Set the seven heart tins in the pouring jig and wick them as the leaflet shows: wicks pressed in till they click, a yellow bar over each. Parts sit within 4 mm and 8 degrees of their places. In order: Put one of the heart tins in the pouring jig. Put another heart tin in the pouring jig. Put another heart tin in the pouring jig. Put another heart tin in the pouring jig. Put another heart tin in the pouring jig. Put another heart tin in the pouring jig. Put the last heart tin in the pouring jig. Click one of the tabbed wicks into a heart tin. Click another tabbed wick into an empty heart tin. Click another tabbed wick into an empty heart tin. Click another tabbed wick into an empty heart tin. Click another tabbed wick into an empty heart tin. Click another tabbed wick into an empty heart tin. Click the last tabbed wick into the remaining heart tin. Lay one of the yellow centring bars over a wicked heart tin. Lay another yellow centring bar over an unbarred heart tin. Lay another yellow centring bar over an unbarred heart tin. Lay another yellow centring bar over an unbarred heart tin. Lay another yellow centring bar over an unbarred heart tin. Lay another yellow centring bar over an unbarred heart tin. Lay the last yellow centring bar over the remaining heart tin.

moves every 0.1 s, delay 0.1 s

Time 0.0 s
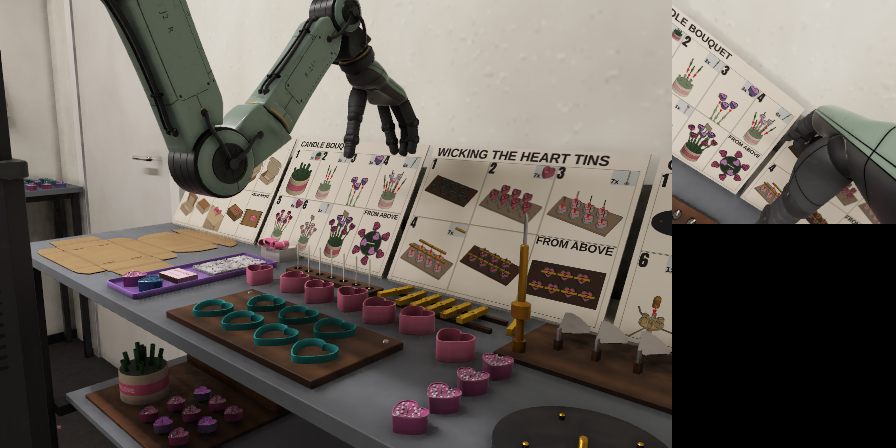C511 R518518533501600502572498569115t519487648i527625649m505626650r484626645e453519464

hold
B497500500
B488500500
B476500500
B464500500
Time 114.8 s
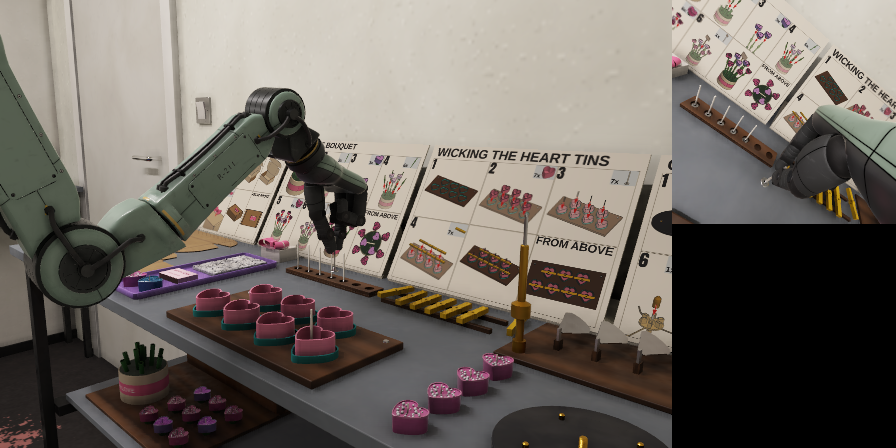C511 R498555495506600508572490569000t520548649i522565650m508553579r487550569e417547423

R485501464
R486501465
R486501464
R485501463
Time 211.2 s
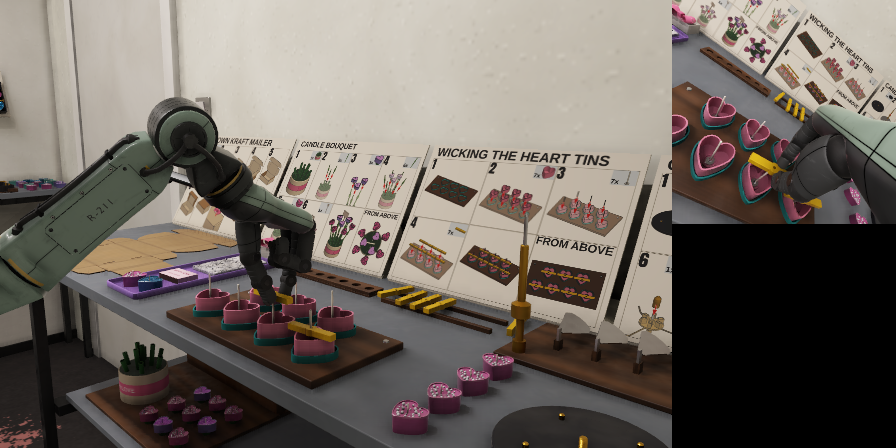C511 R479562447506600506578492562000t519544649i521570651m508554576r487551567e384553401

R499504500
R499505500
R499505500
R500505500
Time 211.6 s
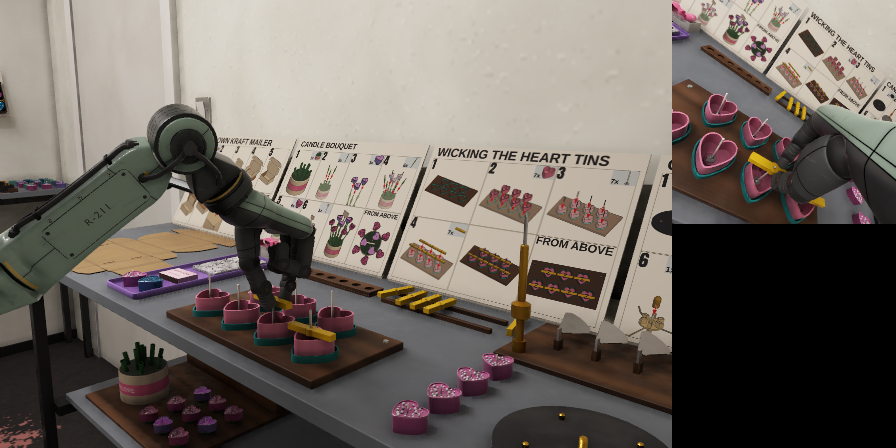C511 R479564447506600506578492562000t520544649i521570651m508554576r487552567e383552401

R501506500
R501505500
R500505500
R500505500
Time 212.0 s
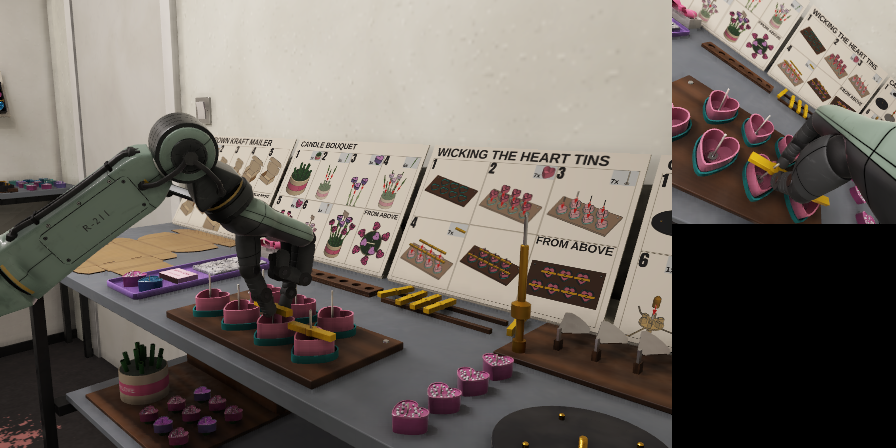C511 R479566447506600506578492562000t520544649i521570651m508554576r487552567e382552401

R500504500
R500503500
R500502500
R500501500
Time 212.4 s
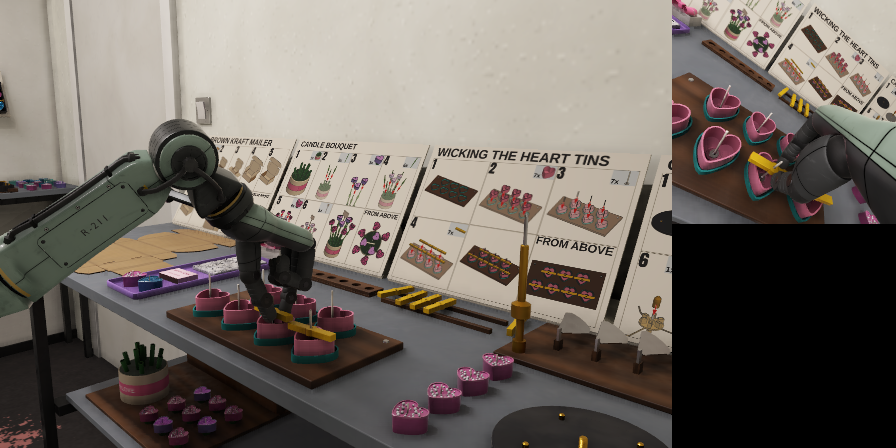C511 R479568447506600506578492562000t520544649i521570651m508554576r487552567e381552400

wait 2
Rt501506499i501493498
R500499500t500502499i500498499
Rt500499500i500501500
hold
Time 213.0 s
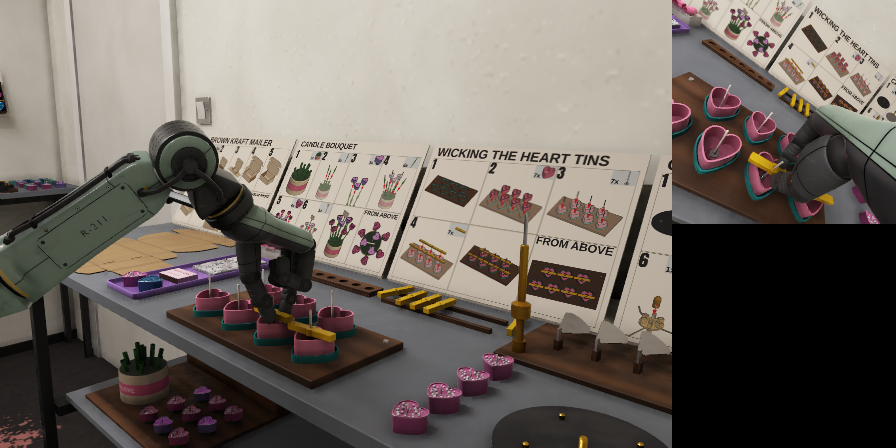C511 R479568447506600506578492562000t519543649i521570651m508554576r487552567e381552400

Rt500499500i500501500
Ri500501500
Rt500497500i499503500
Rt500495500i499504500m500500502r500498504
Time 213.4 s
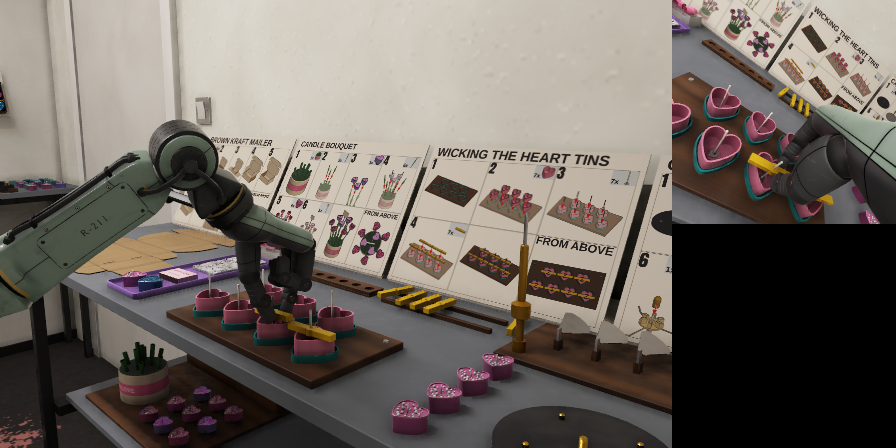C511 R479568447506600506578492562002t519542649i521572651m508554576r487552567e381552400

Rm500499509r500498506
Ri500501500m500500507r500499506
Rm500500504r500499507
Rm499498505r500499506
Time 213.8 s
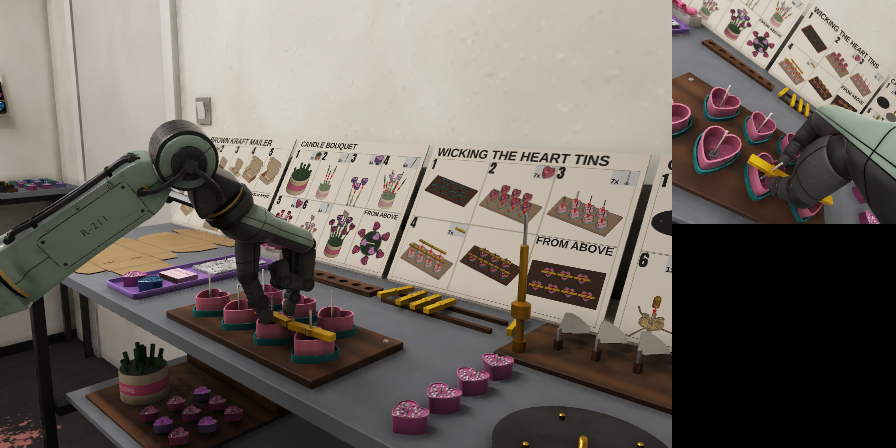C511 R479568447506600506578492562007t519538649i521576651m509553582r487550572e381552400

R500495500m499498505r500498505
R500489499m499500506r500499503
R500482500m500501502
R501476501m500501502
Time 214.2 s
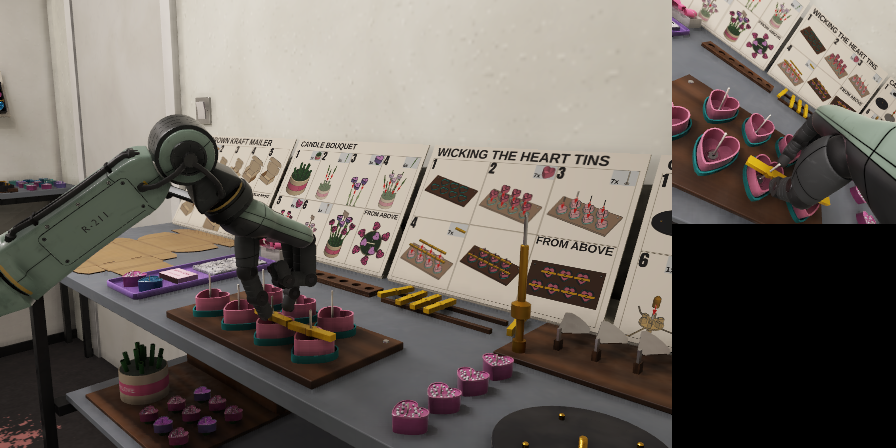C511 R479566447506600506578492562007t519537649i521575651m508551588r487548579e382552401

R506477504500503500500
R513483508500508500500t500501500i500498500
R519492511500513500500t500502500
R523499513500516500500
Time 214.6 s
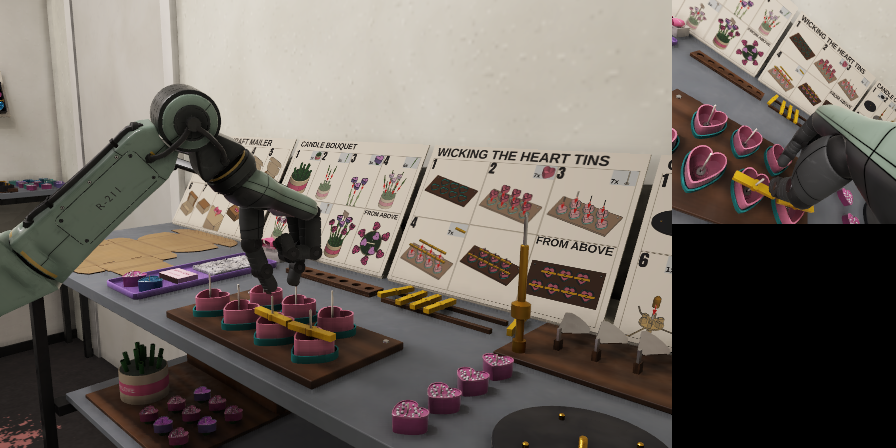C511 R481557448507600506582491557007t519537649i521575651m508552589r487548580e389553403

R525502515500517500500
R526502516500517500500
R526501516500518499500
R526500515500518499500
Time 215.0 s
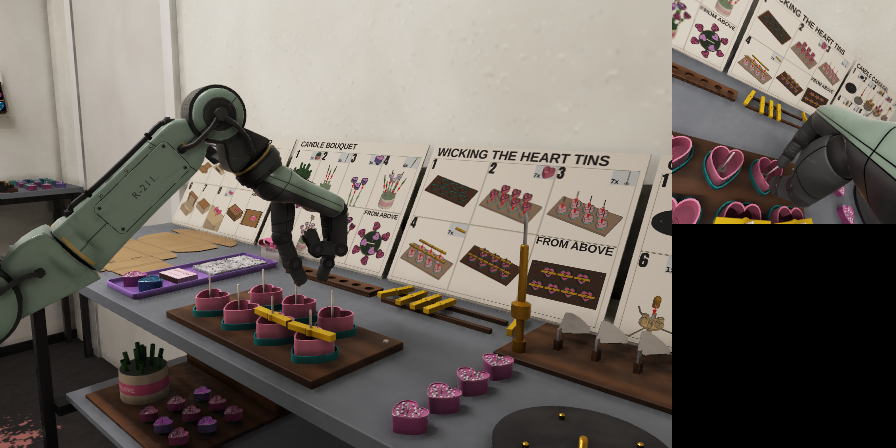C511 R492557454507600504593492535005t519539649i521573651m508552589r487548580e399552407

R527500514500517500500
R528500514500517500500
R527500514499517499500
R526500515499518499500
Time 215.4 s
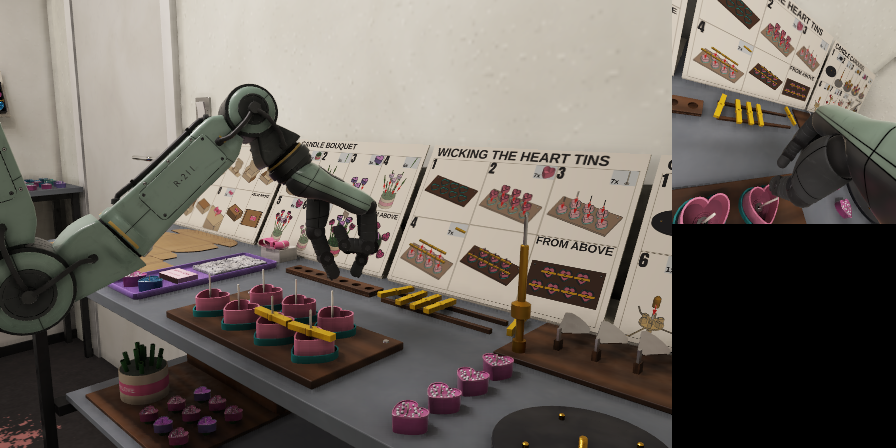C511 R504557460507600502599492508005t519539649i521573651m508552589r487548580e409550415

R525501514500518499500
R523501513500517499500
R523502513500517500500
R525504514500517500500
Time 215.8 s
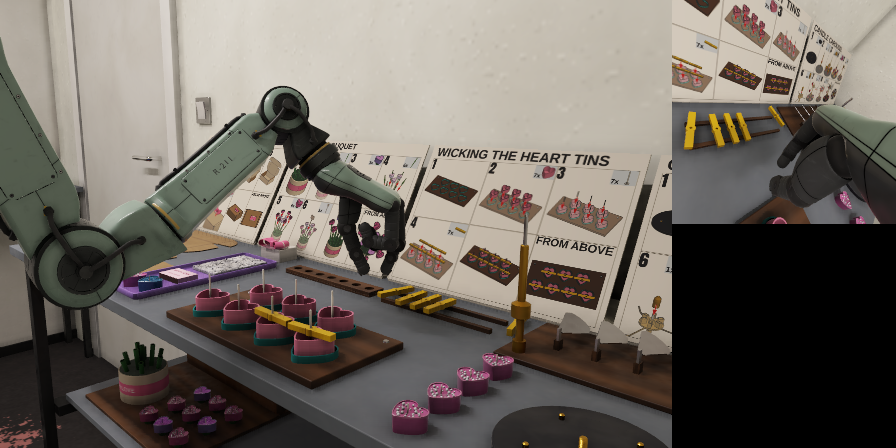C511 R515557466508600499598492481005t519539649i521573651m508552589r487548580e420545425

R527506516500517499500
R527507518500517499500
R527508517500517500500
R526509515500518500500
